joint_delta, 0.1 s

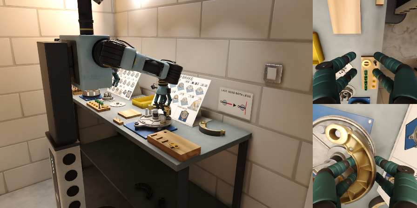R joints 70 13 -86 78 71 -86 49, 481 -7 104, -1 -1 -100, 96 27 -1, 29, tips 18 -23 130, 19 23 131, -19 23 131, -19 -22 131. L joints 82 99 -89 140 -95 85 -137, 303 335 200, 0 0 -100, -100 -2 0, 32, tips 19 24 131, 19 -24 131, -19 -24 131, -19 23 131. Torso joints 811. Base. Camera -319 -1090 527, 55 79 -29, 82 -57 0

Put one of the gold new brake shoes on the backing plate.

R494497497494494507500485t501516494i500475490m500474489r500525490 Lt500501500i500500500m500499500r500501500 B500500500
